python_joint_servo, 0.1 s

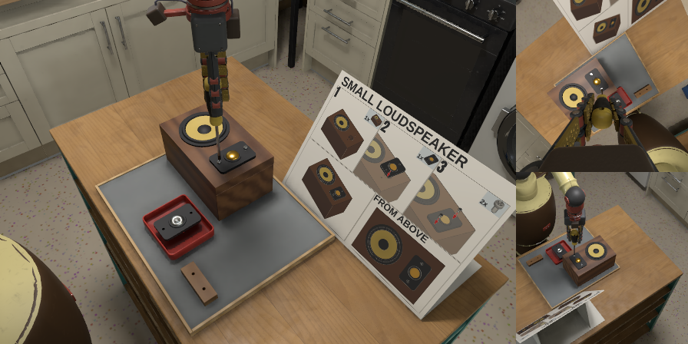R joints 15 3 23 87 0 66 31, 560 -142 303, 0 0 -100, -72 -70 0, 30. Torso joints 255. Camera 120 -608 803, 52 43 -74, 64 -77 0
arm.servo_j([0.264, 0.055, 0.404, 1.526, -0.002, 1.153, 0.537])
arm.gripper.move(0.030)
torso.move(0.255)

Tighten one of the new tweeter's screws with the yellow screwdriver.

arm.servo_j([0.259, 0.059, 0.403, 1.521, -0.002, 1.155, 0.018])
arm.gripper.move(0.021)
